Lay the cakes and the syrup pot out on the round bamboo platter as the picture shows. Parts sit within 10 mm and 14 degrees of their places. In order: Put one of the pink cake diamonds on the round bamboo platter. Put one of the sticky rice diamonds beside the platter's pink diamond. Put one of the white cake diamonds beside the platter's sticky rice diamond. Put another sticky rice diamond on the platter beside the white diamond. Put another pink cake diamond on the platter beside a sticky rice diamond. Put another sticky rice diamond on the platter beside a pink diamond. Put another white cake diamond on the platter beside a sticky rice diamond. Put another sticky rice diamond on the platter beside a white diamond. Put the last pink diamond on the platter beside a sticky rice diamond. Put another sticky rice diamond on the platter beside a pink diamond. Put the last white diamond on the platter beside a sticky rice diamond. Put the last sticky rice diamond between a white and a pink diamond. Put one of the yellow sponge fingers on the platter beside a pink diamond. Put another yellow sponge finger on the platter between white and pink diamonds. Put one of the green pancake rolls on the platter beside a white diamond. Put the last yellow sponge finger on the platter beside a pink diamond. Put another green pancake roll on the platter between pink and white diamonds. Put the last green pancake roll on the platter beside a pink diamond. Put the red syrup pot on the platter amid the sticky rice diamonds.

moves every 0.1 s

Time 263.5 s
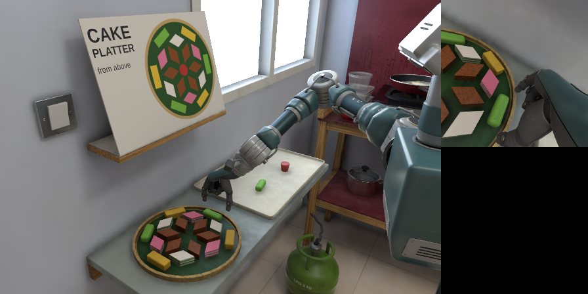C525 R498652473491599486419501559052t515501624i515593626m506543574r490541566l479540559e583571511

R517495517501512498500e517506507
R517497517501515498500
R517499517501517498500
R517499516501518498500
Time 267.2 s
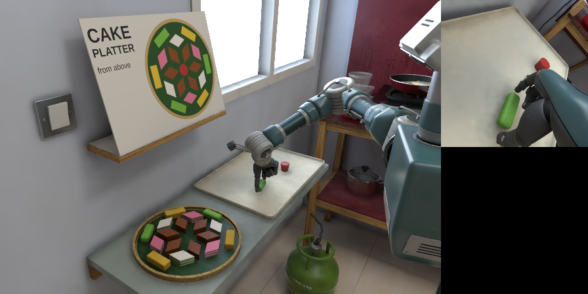C525 R537660517500600500538500593052t515501624i515593626m506543574r490541566l479540559e599577516

R500503499
hold
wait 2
Rt500506500i500496500
Ri500490500
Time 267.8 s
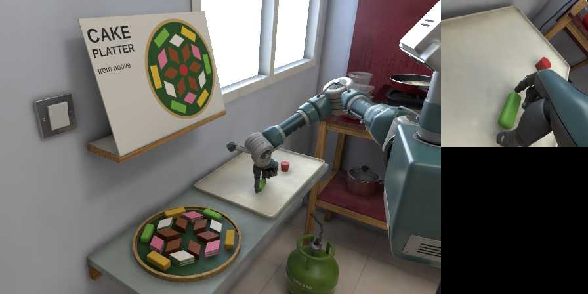C525 R536661517500600500538500592052t515501624i515593626m506543574r490541566l479540559e598578516

Rt500506500
Rt500505500i500497500
Rt500503500
Rt501507500i501495500m500500498r500500498l500500499
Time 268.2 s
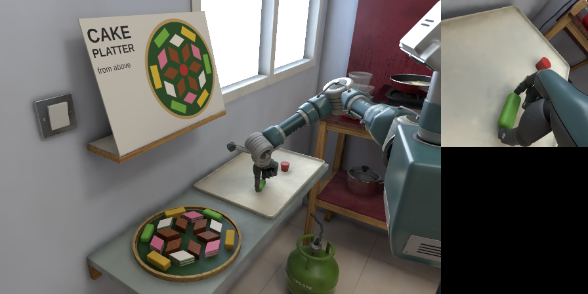C525 R536661517500600500538500592042t515507624i515586626m506543574r490541566l479540559e598578516

Ri501493500m500500497r500500497l500500497
Rt500506500i500493500m500500497r500500497
Rt500506500i500493500m500500497r500500497l501500498
Rt500507500m500500497r500500497l501501498
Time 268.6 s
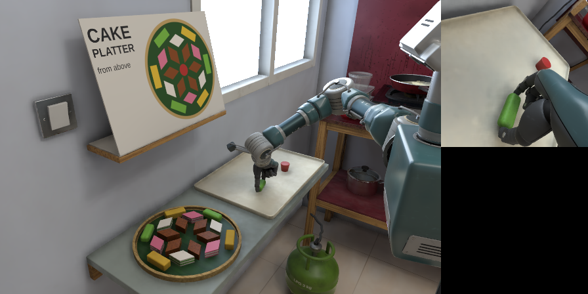C525 R536661517500600500538500592040t515509624i515584626m506543570r490541562l479540556e598578516

Rm500500497r500500497l500501498
R501498499m500500497l500500498
R501495500i500494500r500501498l500500498
R501489499i500493500m500501498
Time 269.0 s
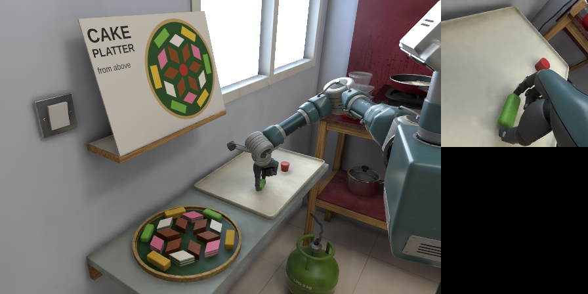C525 R537661518500600500538500593038t515510624i515583626m506543567r490541559l479540553e599578517

R501483498
R500481496500498500500
R497483492500496500500
R492486486500493500500t501507500
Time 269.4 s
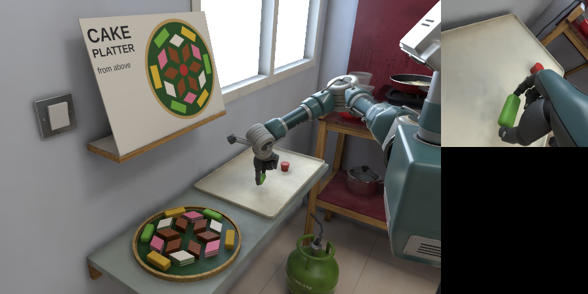C525 R536653515500600500534500594038t515510624i515582626m506544565r490541559l479540553e601576517

R490490480500490500500
R488493475500487500500
R486496471500485500500t500505500i501496500e487494497
R485498469500483500500t499504500m500500501r500500501l500500501
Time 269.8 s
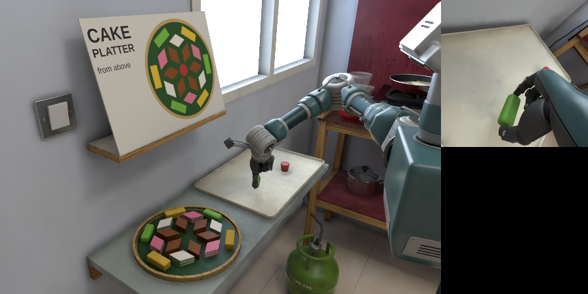C525 R531651506500600500518500598037t515511625i515582626m506544565r490541559l479540553e596574516

R486498469500482500500t499503500i500497500m500499502
R488498470500481501500r500500502l500500502
R488500471500481501500t500502500i500498500m500500502
R488501473500481500500m500500502r500500502l500499502
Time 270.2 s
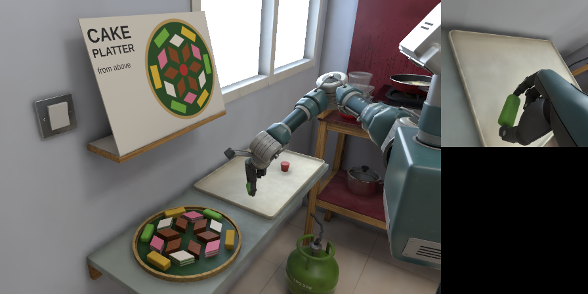C525 R525650493500600500490500599037t515511625i515582626m506544568r490541560l478540555e591573514

R488500474500481500500
R489499475500481500500t500503500i500496500
R490498476500481500500t500504500
R490498476500481500500t501504500r500500499l501501499e493495497
